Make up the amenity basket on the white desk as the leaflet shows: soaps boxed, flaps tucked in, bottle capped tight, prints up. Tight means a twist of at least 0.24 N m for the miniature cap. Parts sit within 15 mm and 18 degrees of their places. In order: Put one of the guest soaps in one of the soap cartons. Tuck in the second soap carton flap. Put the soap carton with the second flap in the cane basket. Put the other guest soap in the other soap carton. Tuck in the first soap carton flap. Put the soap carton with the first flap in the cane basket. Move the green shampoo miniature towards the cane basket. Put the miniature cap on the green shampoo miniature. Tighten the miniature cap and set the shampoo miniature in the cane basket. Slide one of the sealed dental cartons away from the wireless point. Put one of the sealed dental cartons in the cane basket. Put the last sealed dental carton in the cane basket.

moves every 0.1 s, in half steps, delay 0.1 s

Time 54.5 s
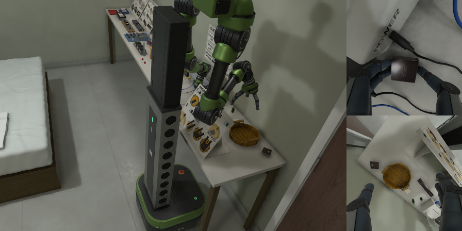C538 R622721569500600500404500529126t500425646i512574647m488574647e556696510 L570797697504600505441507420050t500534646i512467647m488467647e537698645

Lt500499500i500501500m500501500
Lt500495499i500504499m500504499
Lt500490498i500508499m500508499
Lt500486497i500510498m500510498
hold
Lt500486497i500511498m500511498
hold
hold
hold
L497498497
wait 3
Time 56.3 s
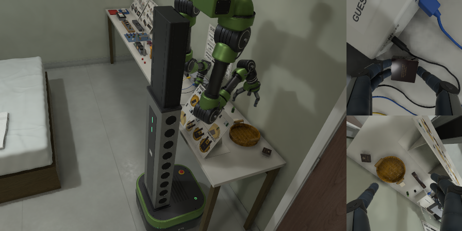C538 R623716578489597521404484524105t500438646i512561647m488561647e557697515 L571786691506600507450509414048t500532645i512468647m488468647e531699636

R505438597576488530500t500511500i500489500m500489500 L521396408503450486500
R509436603581488530500t500512500i500488500m500488500 L525398403501446485500
R508436606581490530500t500504500i500497500m500497500 L528398402497444484500
R509434609581490528500t500515499i500488500m500488500 L530398400491442482500
R508432611579492527500t500505500i500495500m500495500 L533396404486442480500
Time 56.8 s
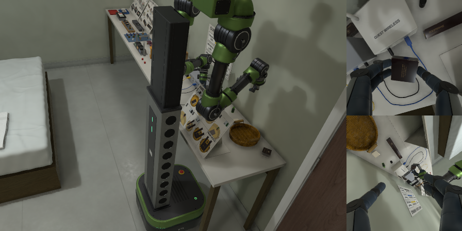C538 R624703600466567566410456498077t500453645i512547647m488547647e562699524 L577765672512599512486513402048t500532645i512468647m488468647e517698618

R504434611578494527500t500502500i500499500m500499500 L538392407479442480500
R501436613574496524500i500499500m500499500 L542390415472442482500
R496440615569498522500t500499500i500499500m500499500 L546388423461442484500
R497442620559498518500 L549388430452444486500
R493444618545500516500 L552388440441446488500
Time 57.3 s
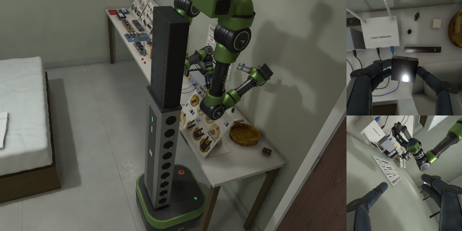C538 R624690622456524586418450472070t500456645i512543647m488543647e566699526 L585745656520598501524496403048t500532645i512468647m488468647e509696612

R489450611530500510500 L556388449431450491500
R486464588517500506500 L559388465424454493500
R487478563 L557390475419460495500
R488492534 L558390486415468496500
R493496514502502501500 L559392495412476497500
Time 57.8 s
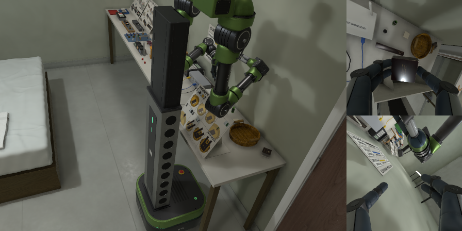C538 R622681642454506589421451463070t500456645i512543647m488543647e574699532 L599719646532585458554448434047t500532645i512468647m488468647e516698617

L558388505411484495500
L556386515410490490500
L555388530410496486500
L553392544410498484500
L545400554413500483500
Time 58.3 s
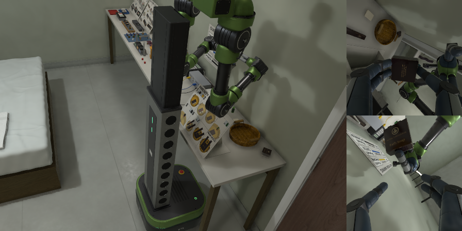C538 R622681643455505589421451463070t500456645i512543647m488543647e573699532 L611696649540542419553417483047t500532645i512468647m488468647e527699630

L533412558419500483500
L515434549439500487500
L498458537458498492500
L491478520479498495500
L493490508
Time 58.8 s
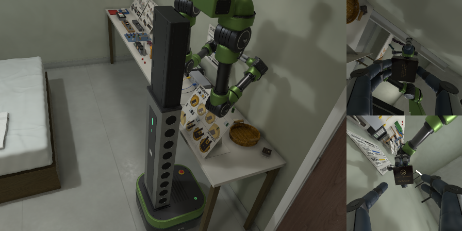C538 R622681643455505589421451463070t500456645i512543647m488543647e573699531 L614682659542502409545413519047t500532645i512468647m488468647e532699636

R497498497
hold
hold
R492498510
R487498521
R482500534
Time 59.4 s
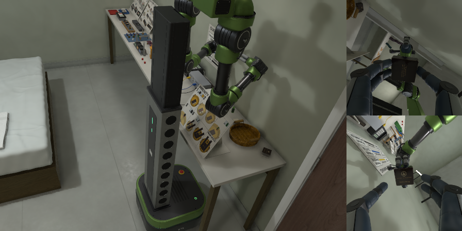C538 R621681644455505589421451463070t500456645i512543647m488543647e574699532 L614681659543501410545413520047t500532645i512468647m488468647e532699636

R481500538
R480500540
R481500536
R484500528
R488500517
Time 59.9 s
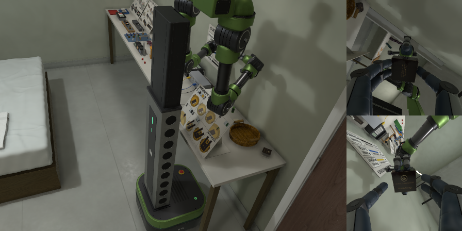C538 R617681652455505589421451463070t500456645i512543647m488543647e575699534 L614681659543501410545413520047t500532645i512468647m488468647e532699636

R493498508
hold
hold
hold
Rt500505500i500495500m500495500
hold
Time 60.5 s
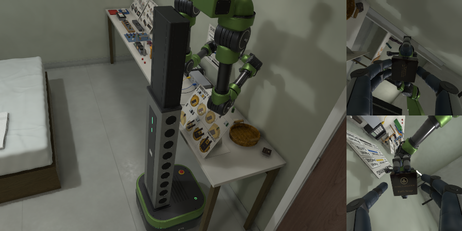C538 R617681654455505589421451463068t500457645i512542647m488542647e576699535 L614681659543501410545413520047t500532645i512468647m488468647e532699636

Rt500505500i500495500m500495500
Rt500505500i500495500m500495500
Rt500505500i500495500m500495500
Rt500505500i500495500m500495500
Rt500505500i500495500m500495500
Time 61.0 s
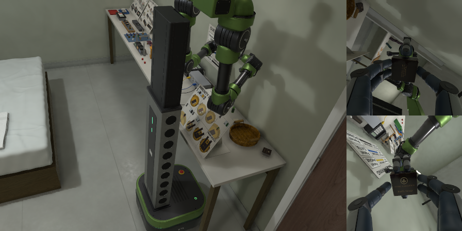C538 R617681654455505589421451463054t500464645i512535647m488535647e576699535 L614681659543501410545413520047t500532645i512468647m488468647e532699636

R499500497t500505500i500495500m500495500
Rt500502500i500498500m500498500
Rt500506499i500495499m500495499
Rt500510497i500492498m500492498
Rt500511497i500491498m500491498
Rt500511497i500490498m500490498
Rt500511498
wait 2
Lt500493499i500506499m500506499
Lt500501500i500501500m500501500
Lt500501500i500499500m500499500
Lt500503500i500497500m500497500
Lt500503500i500496500m500496500
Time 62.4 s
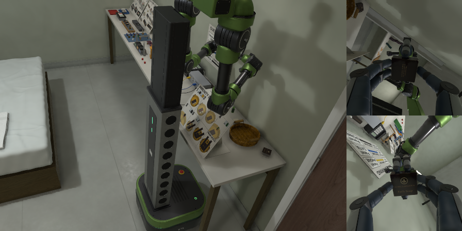C538 R617681654455505589421451463048t500468645i512533647m488533647e576699535 L614681659543501409545413520052t500534645i512466647m488466647e532699636

Lt500508500i500492500m500492500
Lt500508500i500492500m500492500
hold
Lt500503500
Li500499500m500499500
L494498506
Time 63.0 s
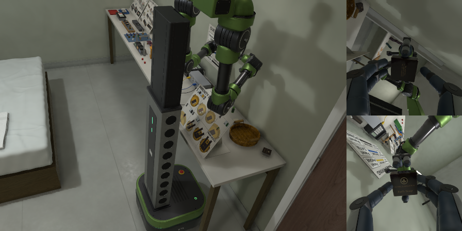C538 R617681654455505589421451463048t500468645i512533647m488533647e576699535 L614681659543501410545413520069t500543645i512457647m488457647e532699636

L487498521
L481498536
L476498545
L476500547
L475500548
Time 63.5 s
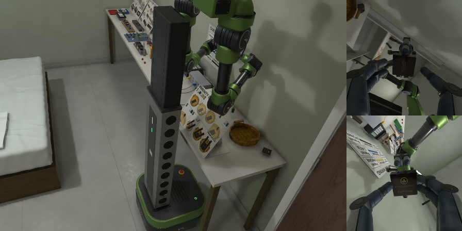C538 R617681654455505589421451463048t500468645i512533647m488533647e576699535 L611681665543500410544413521069t500543645i512457647m488457647e533699640

L480500540
L487500525
L493500508
hold
hold
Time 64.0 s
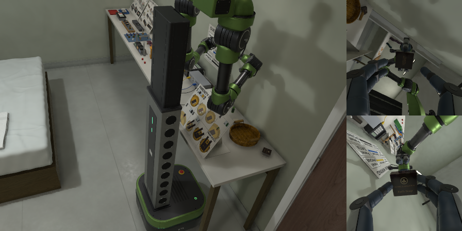C538 R617681654455505589421451463048t500468645i512533647m488533647e576699535 L608682672543500410545413521069t500543645i512457647m488457647e535698643

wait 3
L499498496
hold
hold
R505504480
R512516464497500503500
R524544443481506517500
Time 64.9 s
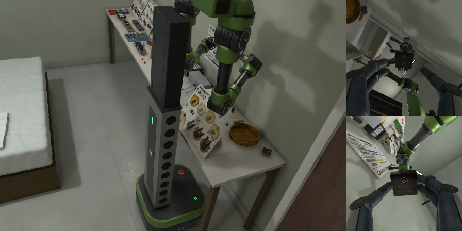C538 R617682653455505589421451463048t500468645i512533647m488533647e576699535 L608682672543501410545413520069t500543645i512457647m488457647e535698643

R530572430466512533500
R532588424452520547500
R532592426448528554500
R527584435448536558500
R522578442450542559500
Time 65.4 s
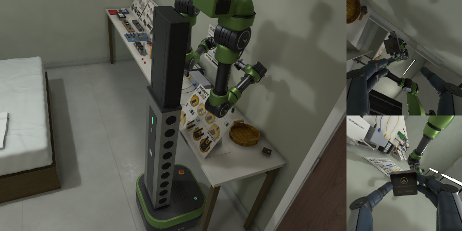C538 R624699638464520591439421494048t500468645i512533647m488533646e572699530 L608682672543501410545413520069t500543645i512457647m488457647e535698643

R518568449454546560500
R514564452456546561500
R513558456460548562500
R512556460461550563500
R514554460464552562500
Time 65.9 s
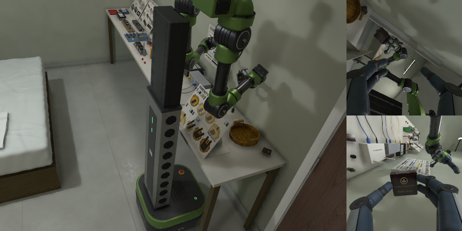C538 R628713628483537591484408535048t500468645i512533647m488533646e571699530 L608682672543501410545413520069t500543645i512457647m488457647e535698643

R513552462467554560500
R512550464470556562500
R512550466473558560500
R511550468475562559500
R511552468477564555500
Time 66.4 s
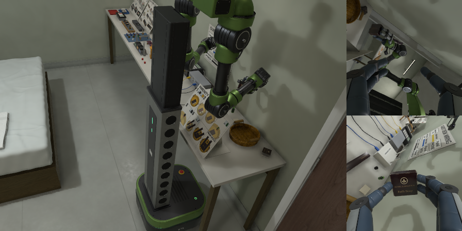C538 R632725621500553585541423548048t500468645i512533647m488533646e572699530 L608682672543501410545413520069t500543645i512457647m488457647e535698643

R511552468479566554500
R509552467479568554500
R511552468482570553500
R511552468485572550500
R511550468488574547500
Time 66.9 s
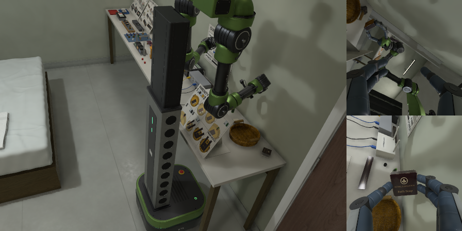C538 R635736614516568572585454525048t500468645i512533647m488533646e571699529 L608682672543501410545413520069t500543645i512457647m488457647e535698643

R510550465491574545500
R512550464491576545500
R513554462491576544500
R512554464490578541500
R512556464490578541500
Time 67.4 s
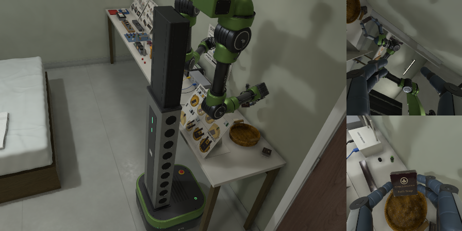C538 R638748607527580554596484476048t500468645i512533647m488533646e567699527 L608682672543501410545413520069t500543645i512457647m488457647e535698643

R514554465488578540500
R514556465488578542500
R516556467484576541500
R516558467479574542500
R516560465472572543500
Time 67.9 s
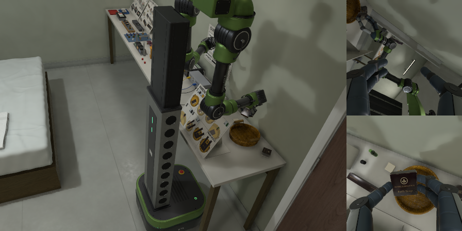C538 R641759601525591532574503432048t500468645i512533647m488533646e566699526 L608682672543501410545413520069t500543645i512457647m488457647e535698643

R519564464468568544500
R522574461467556541500
R521582458468540538500
R517572463478524526500
R512554472
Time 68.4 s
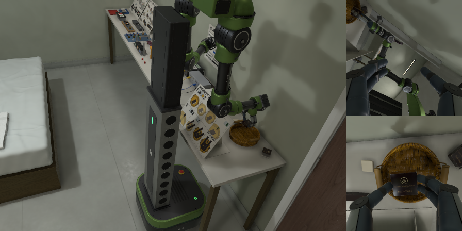C538 R645776592502600502538501407048t500468645i512533647m488533646e578699533 L609682672543501410545413520069t500543645i512457647m488457647e535698643

R506530483
hold
hold
hold
R498500499
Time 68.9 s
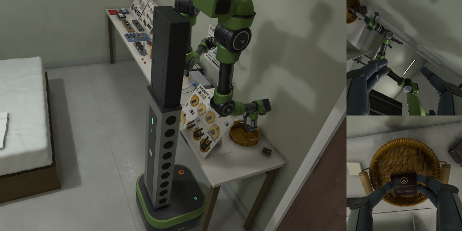C538 R646780590500600500536500407048t500468645i512533647m488533646e579699534 L608681672543501410545413520069t500543645i512457647m488457647e535698643

hold
hold
R499512497
R499526497
R498544499
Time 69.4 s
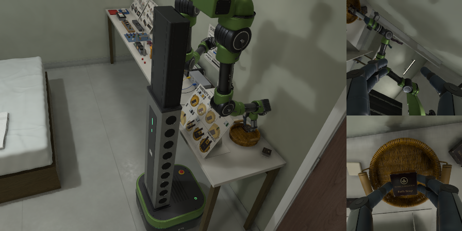C538 R646782590500600500536500407048t500468645i512533647m488533646e580699534 L608682672543501409545413520069t500543645i512457647m488457647e535698643

R498552499
R497554501500500500500
R496550499
R497540497
R499528497
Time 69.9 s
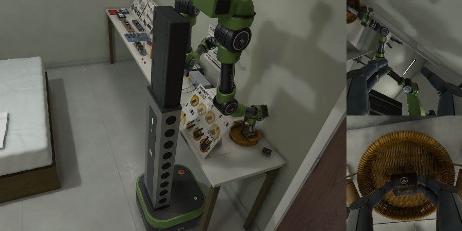C538 R646792590500600500536500407048t500468645i512533647m488533646e584698536 L609682672543501410545413520069t500543645i512457647m488457647e535698643

R499516497500500500500
R499506497t500508499i500492499m500492499
Rt500503500i500497500m500497500
Rt500499500i500501500m500501500
Rt500498500i500502500m500502500
Rt500497500i500504500m500504500
Rt500496500i500504500m500504500
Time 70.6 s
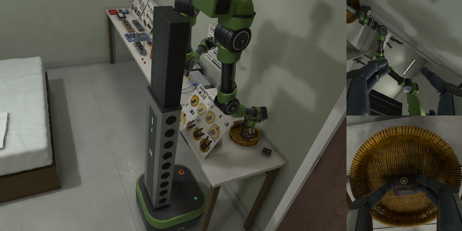C538 R646794590500600500536500407053t500465645i512535647m488535647e585698537 L608682672543501410545413520069t500543645i512457647m488457647e535698643

Rt500495500i500504500m500504500
hold
hold
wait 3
R498478506t500502500i500498500m500498500
R496456511500496500500t500506500i500495500m500495500
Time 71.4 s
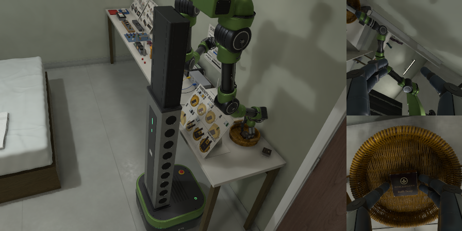C538 R646794590500600500536500407061t500460645i512539647m488539647e585698537 L608682672543501410545413520069t500543645i512457647m488457647e535698643

R494442523501472496500t500502500i500498500m500498500
R491444531502448494500t500506499i500495499m500495499
R490456535503426491500t500499500i500501500m500501500
R493468533503416491500m500501500
R493478527501412490500t500497501
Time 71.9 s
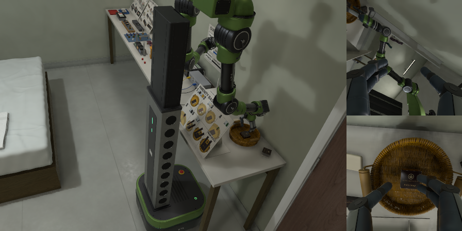C538 R645785595503600501557499418052t500466645i512534646m488534646e584698537 L608681672543501409545413520069t500543645i512457647m488457647e535698643

R494480523502412488500
R493484521502412488500
R493484521500412487500
R493486521498412489500
R495488520495412490500
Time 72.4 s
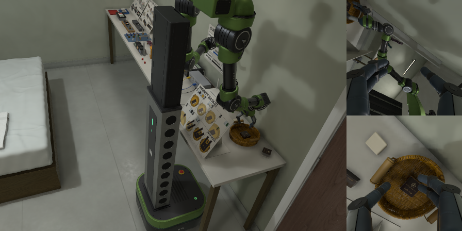C538 R644781600511599507596492474057t500462646i512536647m488536646e590696543 L608682672543501409545413520069t500543645i512457647m488457647e535698643

R495490520495412490500
R496490518495412490500
R495492520494412492500
R496492518492412491500
R495490520492412491500 L497498497
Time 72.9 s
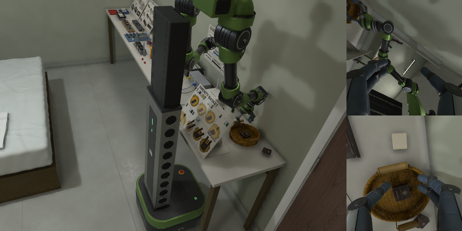C538 R643779605512599511592485537057t500462646i512536647m488536646e593694550 L608682672543501410545413520069t500543645i512457647m488457647e535698643

R492492518491412489500
R493492521491412490500
R495492520491412490500
R495492520490412492500
R495494520490412492500
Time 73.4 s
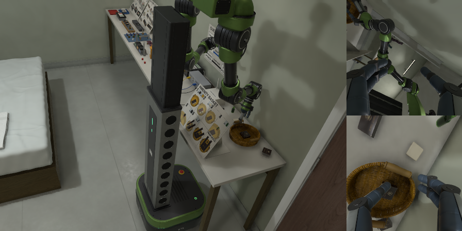C538 R643777609511599513550483585057t500462646i512536647m488536646e592693554 L608682672543501410545413520069t500543645i512457647m488457647e535698643

R493496521490412492500
R493496521490412492500
R495496520490412492500
R495496520489410494500
R495496520489410494500
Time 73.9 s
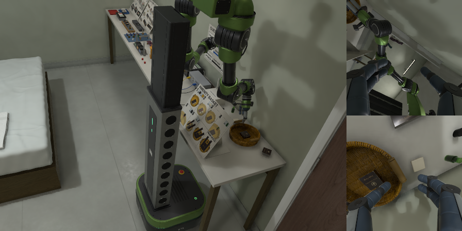C538 R642777614508599512488489599057t500462646i512536647m488536646e589693556 L608682672543500409545413520069t500543645i512457647m488457647e535698643

R495496520489412496500
R495498520489412496500
R495498521488412498500
R495500521488412498500
R497500522490412499500
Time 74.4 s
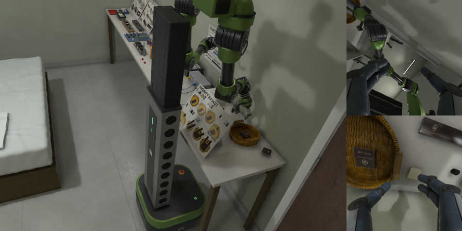C538 R641776619503600507430498572057t500462646i512536647m488536646e586694556 L608682672543501409545413520069t500543645i512457647m488457647e535698643

R495502521492412499500
R495504521491412501500
R494506523494410500500
R495508528496412501500
R493520533497420501500
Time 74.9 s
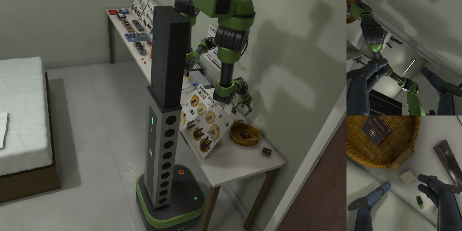C538 R640777624500600501402500522057t500462646i512536647m488536646e584695554 L608682672543501410545413520069t500543645i512457647m488457647e535698643

R491532537498432499500
R491540531500454500500
R493540519
R497526508
R497514501
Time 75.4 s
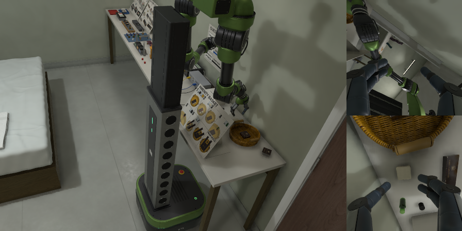C538 R638785631500600499403500477057t500462646i512536647m488536646e585694556 L608682672543501410545413520069t500543645i512457647m488457647e535698643

hold
hold
hold
hold
R501516498
R501536498500498500500
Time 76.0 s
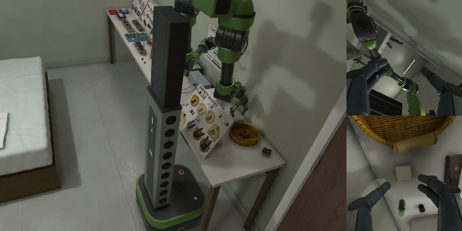C538 R638786631500600500403500477057t500462646i512536647m488536646e585694557 L608682672543501410545413520069t500543645i512457647m488457647e535698643

R503552499
R501558498
R501548498
R499534497
hold
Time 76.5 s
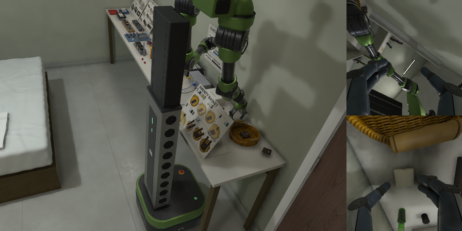C538 R639795631500600499403500476057t500462646i512536647m488536646e589691563 L608682672543501410545413520069t500543645i512457647m488457647e535698643

R499506497
hold
Rt500504500i500496500m500496500
Rt500505500i500495500m500495500
Rt500505500
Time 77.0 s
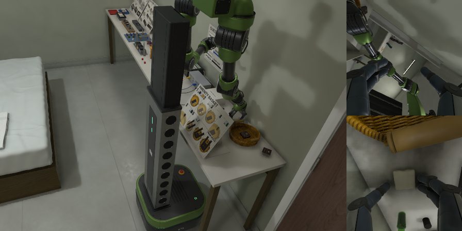C538 R639797631500600500403500476054t500464646i512535647m488535646e590690565 L608682672543501410545413520069t500543645i512457647m488457647e535698643

Rt500505500i500495500m500495500
Rt500505500i500495500m500495500
Rt500505500i500495500m500495500
Rt500505500i500495500m500495500
Rt500502500i500495500m500495500
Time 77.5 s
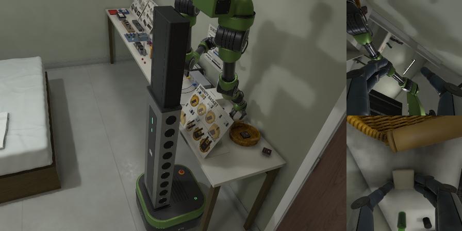C538 R639797631500600500403500476042t500469646i512529647m488528647e590690565 L608682672543501409545413520069t500543645i512457647m488457647e535698643

Rt500503499i500499500m500499500
R498490495t500508498i500496499m500496499
R499468496t500514496i500492498m500492498
R501434490t500514496i500490497m500490497
R505400480i500489497m500489497
R507380462501506498500
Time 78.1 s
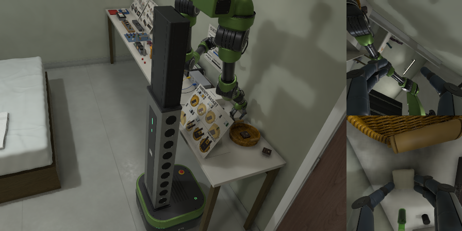C538 R639793631500600500403500476039t500471645i512528647m488527647e588692561 L608682672543500409545413521069t500543645i512457647m488457647e535698643

R512374447503516499500
R517382432505534498500
R520394422510554497500
R518412422516570495500
R517428427522578493500
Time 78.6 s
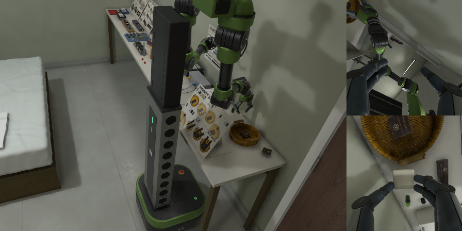C538 R643767619502600504400502497039t500471645i512528646m488527647e579698542 L608682672543500409545413520069t500543645i512457647m488457647e535698643

R516442434526582492500
R518452436530582493500
R518460436532582494500
R515466438534580495500
R515470439535580497500
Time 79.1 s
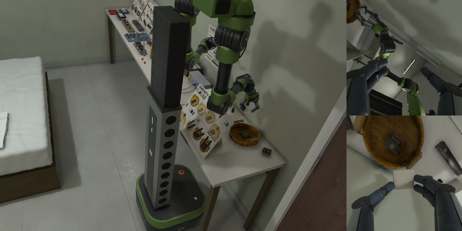C538 R647756606513597520415501553039t500471645i512528646m488527647e573699533 L608682672543500409545413520069t500543645i512457647m488457647e535698643

R514474441536580500500
R512478441535580504500
R514480441534580505500
R513484443532578507500
R513486443531578509500
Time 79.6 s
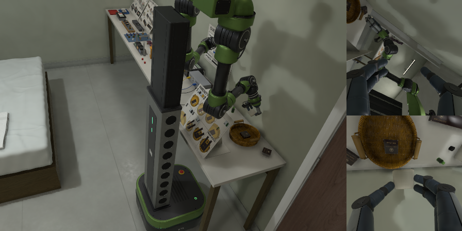C538 R650751594528590533458481589039t500471645i512528646m488527647e569699527 L608682672543501409545413520069t500543645i512457647m488457647e535698643

R513490443530580512500
R513492443531580515500
R513494445531580515500
R513496443529580514500
R513496443528580516500
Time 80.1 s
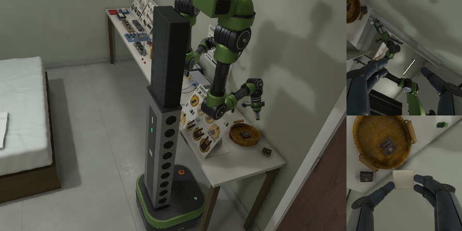C538 R653749584539586533509461592039t500471645i512528646m488527647e567699526 L608682672543501410545413520069t500543645i512457647m488457647e535698643

R513500443528580516500
R513502443528580516500
R513506443528580516500
R514508441528580516500
R515512439529580514500
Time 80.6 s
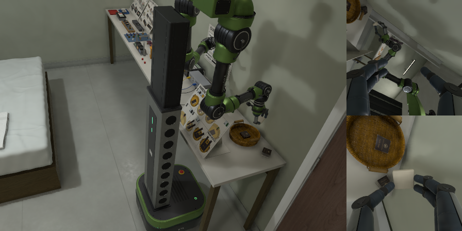C538 R657749571547585525564448556039t500471645i512528646m488527647e566699527 L608682672543501410545413520069t500543645i512457647m488457647e535698643

R517516438528580512500
R518520434528580512500
R519528433528580512500
R520536431528582512500
R520550429524580517500
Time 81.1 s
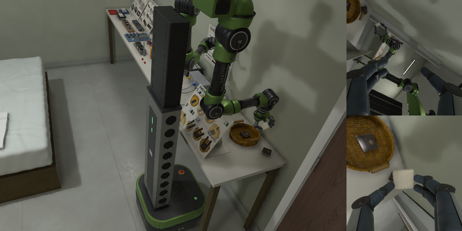C538 R661754558550585514586449500039t500471645i512528646m488527647e565699528 L608682672543501410545413520069t500543645i512457647m488457647e535698643

R525562426518574527500
R526576431510560544500
R526588437501542558500
R521596450497524564500
R517598463497510564500
